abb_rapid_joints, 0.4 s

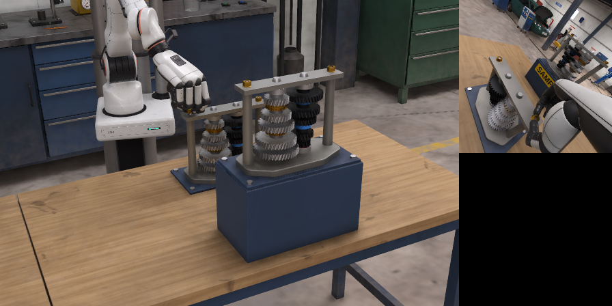R joints -11 12 93 14 55 -65, 648 208 1023, 0 1 -100, 70 72 0, 4, tips 25 48 155, 26 82 157, 9 64 101, -14 58 91, -30 57 82. Torso joints 425. Base. Camera 2315 79 1676, -90 13 -43, 16 99 -2
MoveAbsJ [-10.5,12.0,93.2,14.4,54.9,-64.6], vmax, fine, tool0;
g_MoveTo 3.6;
Set_thumb [25.0,48.0,155.3];
Set_index [26.2,82.4,157.0];
Set_middle [9.2,63.5,101.2];
Set_ring [-13.6,58.1,91.0];
Set_little [-30.2,56.8,81.7];
Set_torso [425.0];
Set_base [0.0,0.0,0.0];

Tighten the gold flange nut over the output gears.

MoveAbsJ [-10.6,12.0,93.2,14.3,54.8,-64.4], vmax, fine, tool0;
g_MoveTo 11.3;
Set_thumb [19.3,43.7,155.3];
Set_index [30.6,86.3,156.9];
Set_middle [9.2,63.5,101.3];
Set_ring [-13.7,58.5,90.7];
Set_little [-29.8,56.8,81.3];
Set_base [-0.1,0.0,0.0];
